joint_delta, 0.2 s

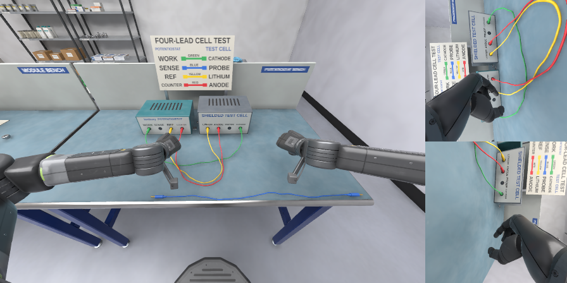R joints 110 65 -123 122 27 -55 30, 514 -322 96, 44 -55 -71, 78 63 0, 14, tips 15 27 124, 15 68 126, 6 44 74, -10 40 66, -22 39 59. L joints 83 48 -91 126 23 -81 29, 500 191 97, 46 54 -71, -76 65 -1, 14, tips 15 -26 125, 15 -68 125, 7 -43 74, -10 -40 66, -21 -39 60. Torso joints 280. Base. Head 0 40. Camera 102 -1 523, 73 0 -68, 0 -100 0

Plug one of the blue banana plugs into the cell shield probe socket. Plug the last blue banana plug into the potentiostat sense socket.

R484546514525486456506499t499500500i500500500m500500500r500500500l500500500 L491473499523488407552499t500500499i500500500m500500499r500500500l500500500 T499
